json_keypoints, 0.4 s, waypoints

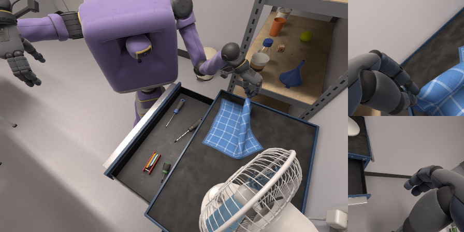R 438 -280 476, 0 0 -100, 100 0 0, 83, tips 17 -11 104, 26 92 107, 7 92 107. L 513 444 224, 17 15 -97, -71 -67 -23, 0, tips 16 -33 106, 26 -42 107, 7 -42 107. Camera 903 47 772, -55 8 -83, 22 97 -6
{"right": {"points": [437.9, -280.0, 596.4, 386.7, -279.8, 476.4, 489.3, -280.0, 476.5], "thumb": [16.7, -10.8, 104.2], "index": [26.3, 91.8, 106.6], "middle": [7.2, 91.8, 106.6]}, "left": {"points": [491.9, 425.8, 340.6, 505.8, 437.2, 221.5, 520.0, 450.5, 226.2], "thumb": [16.4, -32.8, 106.0], "index": [26.3, -42.2, 107.1], "middle": [7.2, -42.3, 107.1]}}

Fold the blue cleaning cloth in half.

{"right": {"points": [437.6, -279.5, 596.7, 386.5, -279.6, 476.6, 489.1, -279.7, 476.8]}, "left": {"points": [451.7, 386.6, 305.4, 469.1, 401.3, 187.1, 483.3, 414.7, 192.6], "thumb": [20.6, -64.8, 89.3], "index": [26.3, -20.3, 92.5], "middle": [7.2, -30.0, 99.8]}}
